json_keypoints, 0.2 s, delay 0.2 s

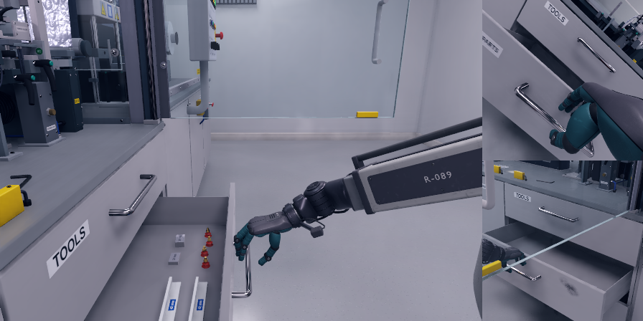R 588 127 117, 23 26 -94, 61 71 34, 43, tips 15 20 122, 21 75 123, 4 81 122, -13 75 120, -27 77 107. Camera 92 663 597, 68 -68 -29, -71 -71 0
{"arm": {"points": [560.5, 96.1, 230.1, 568.5, 104.6, 106.6, 606.8, 149.2, 128.0], "thumb": [15.0, 20.3, 122.1], "index": [20.9, 74.8, 123.0], "middle": [4.2, 81.1, 122.4], "ring": [-12.7, 75.4, 119.5], "little": [-27.3, 77.1, 107.3]}}

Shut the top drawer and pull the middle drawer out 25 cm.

{"arm": {"points": [559.3, 27.8, 285.2, 560.2, 29.1, 157.9, 599.7, 98.6, 187.4], "thumb": [15.0, 5.4, 122.1], "index": [20.9, 89.1, 123.0], "middle": [4.2, 89.6, 123.4], "ring": [-12.7, 89.7, 119.5], "little": [-27.2, 89.4, 104.7]}}
